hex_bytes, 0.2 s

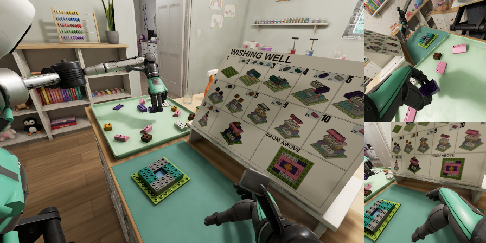R 109 329 233, -49 72 50, 72 0 70, 96, tips 15 -12 123, 21 106 124, 4 106 125, -13 107 122, -28 104 102. L -116 318 709, -1 100 1, -44 -1 90, 26, tips 15 -26 124, 24 -67 125, 6 -67 125, -10 -43 56, -22 -41 51. Camera 393, 2 48 88, 100 -4 0

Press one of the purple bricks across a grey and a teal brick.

80080080080080080000080080080080080080080080080080080080080080080086D6177CA80D7F978CE17800800800800800800800800800800800800800800800
